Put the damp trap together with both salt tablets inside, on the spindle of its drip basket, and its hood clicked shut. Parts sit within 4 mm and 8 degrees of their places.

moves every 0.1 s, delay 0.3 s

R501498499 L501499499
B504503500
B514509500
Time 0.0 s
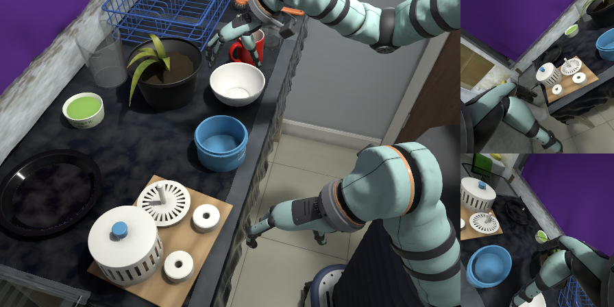C552 R499632414500600500400500502080t513490603i518589604m503590605e583626435 L520633314500600500600500497081t513510603i518411604m503411605e587641286

B527517499
B537524499
B544529499
B546529500
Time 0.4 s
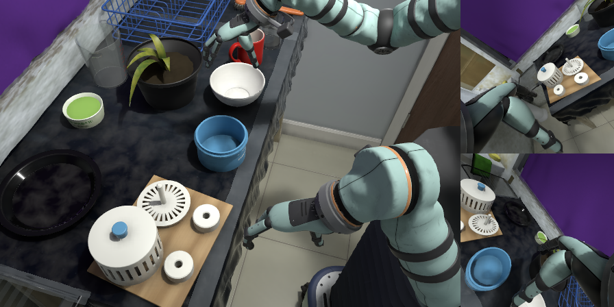C552 R497632413499600499400499502080t513490603i518589604m503590605e580626433 L518632313500600500600500497081t513510603i518411604m503411605e584641284

B542527500
B533522499
B522514499
hold
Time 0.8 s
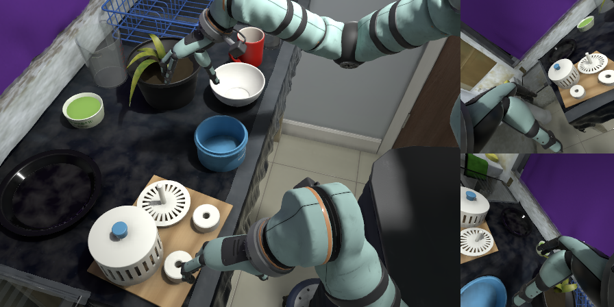C552 R475632399501600500400501503080t513490603i518589604m503590605e561626422 L496634299501600500600499497081t513510603i518411604m503411605e566641273

hold
hold
hold
hold
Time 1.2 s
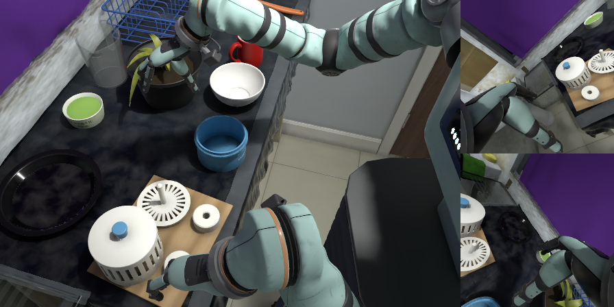C552 R468632395500600500400500503080t513490603i518589604m503590605e552626416 L489633295500600500600500497081t513510603i518411604m503411605e556641267

hold
hold
hold
hold
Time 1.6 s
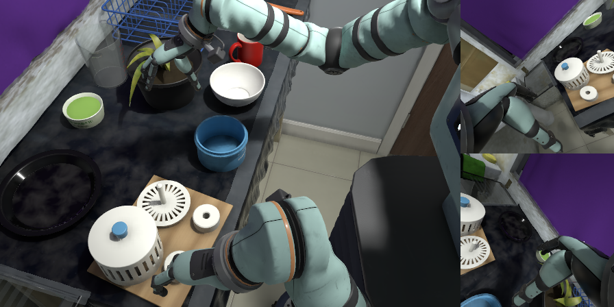C552 R468632396500600500400500503080t513490603i518589604m503590605e552626416 L489633296500600500600500497081t513510603i518411604m503411605e556641267

hold
R499500494500499500500t500503501i500497501m500497500
R496501487500498500500t500509501i500491501m500491500
R496503481500498500500t500512501i500489501m500488500
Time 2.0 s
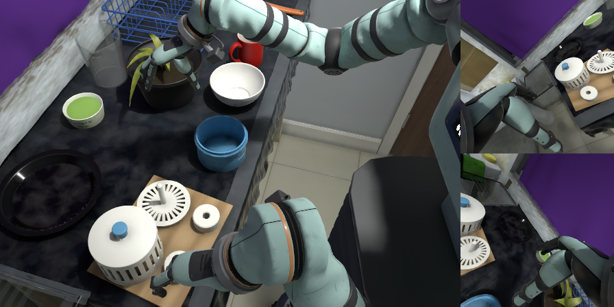C552 R469632396500600500400500503080t513490603i518589604m503590605e552626416 L489633296500600500600500497081t513510603i518411604m503411605e556641267

R496505478500497500500t500512500i500488500m500488500
R495507475500496500500t500511500i500490500m500488500
R494509472500496500500t500511500i500489500m500488500
R494511471500495501500t500506500i500497500m500498500
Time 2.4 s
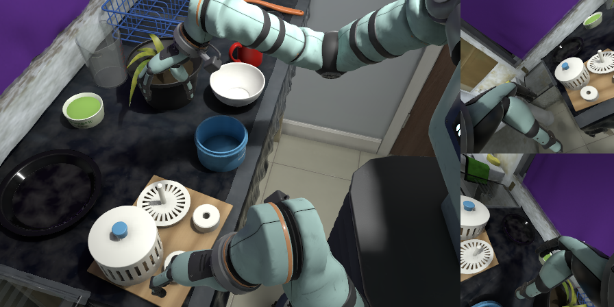C552 R467634390500600500400500500067t513500605i518579606m503580605e550626414 L489633296500600500600500497081t513510603i518411604m503411605e556641267

R495513470500495501500t501520498i500488499m500494499
R495517470500495500500t500503500i500497500m500497500
R495520471500495500500t501510498i500491499m500494499
R495524475500495501500t500494500i500502500m500499500
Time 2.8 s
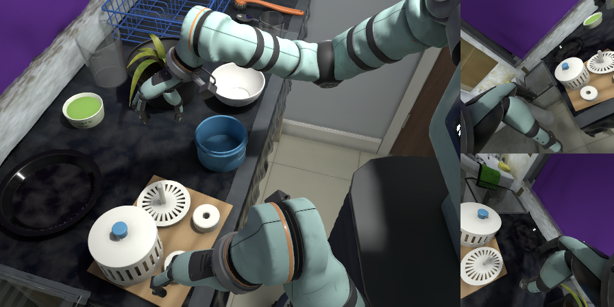C552 R464639378500600500400500493046t513511605i518569606m503570605e547628409 L489633296500600500600500497081t513510603i518411604m503411605e556641267

R495527479500495501500
R496528484500495500500t499494501
R498528490500495500500i500502500
R500525494499496501500
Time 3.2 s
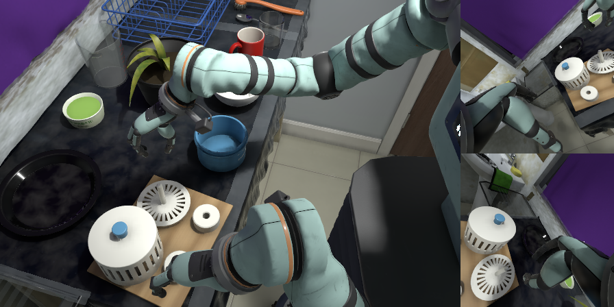C552 R462648368500600500401500487031t513519604i518561605m503565605e546631403 L489633296500600500600500497081t513510603i518411604m503411605e556641267

R501521496499497501500
R501517497500497500500
R501512498500498500500
R501506499
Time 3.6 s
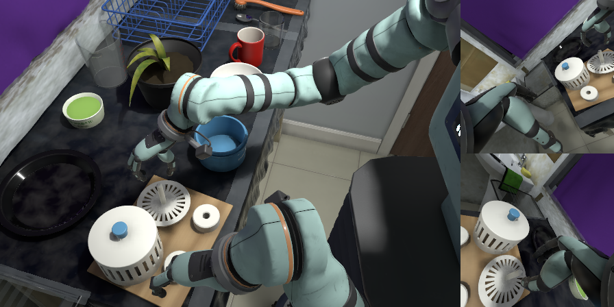C552 R461662362500600500402500479040t513513605i518565605m503566605e548632401 L489633296500600500600500497081t513510603i518411604m503411605e556641267

hold
R501498499
hold
hold
